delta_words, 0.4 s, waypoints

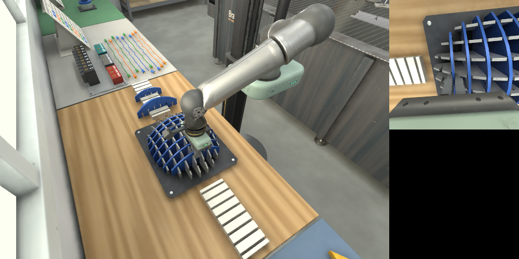R -9 592 430, 0 100 -1, -50 1 86, 5. Base. Camera 674, -2 74 68, 100 2 0

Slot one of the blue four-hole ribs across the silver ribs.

R down 6 tipaway 0 close 5
